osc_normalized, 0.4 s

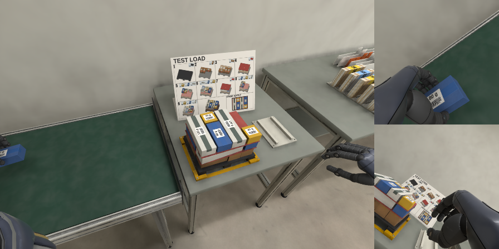R 424 -358 205, 56 44 -70, 55 43 71, 21, tips 15 28 124, 21 65 126, 4 64 125, -13 65 122, -27 67 110. L 384 712 105, 0 0 -100, -87 -50 0, 49, tips 15 -14 124, 21 -78 126, 4 -78 126, -13 -77 122, -27 -75 109. Base. Camera 111 11 641, 68 8 -73, 12 -99 0

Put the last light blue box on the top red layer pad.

[0.000, 0.000, 0.000, 0.000, 0.000, 0.000, 0.56, 0.000, 0.000, 0.000, 0.000, 0.000, 0.000, 0.000, 0.000, 0.000, 0.000, 0.000, 0.000, 0.000, 0.000, 0.000, 0.147, -0.496, 0.178, -0.004, 0.000, -0.321, 0.28, -0.006, 0.030, 0.006, 0.001, -0.019, 0.001, -0.002, -0.008, -0.002, 0.000, 0.000, 0.000, 0.000, 0.000, 0.000, 0.000, 0.000, 0.000]
